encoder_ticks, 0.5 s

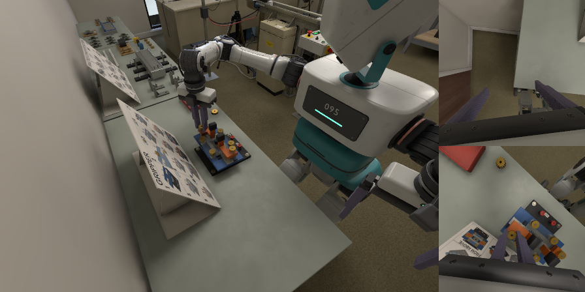R joints 108 57 -89 99 102 -104 -167, 448 -305 117, 0 0 -100, -50 86 0, 22. L joints 136 62 -100 112 -58 110 -113, 346 293 207, 0 0 -100, 23 -97 0, 128. Torso joints 265. Base. Camera 684 266 651, -32 -60 -73, -85 52 -5
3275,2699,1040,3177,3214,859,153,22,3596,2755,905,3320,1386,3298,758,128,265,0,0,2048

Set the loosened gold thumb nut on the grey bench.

3292,2688,1053,3157,3226,832,154,0,3596,2755,905,3320,1386,3298,758,128,265,0,0,2048
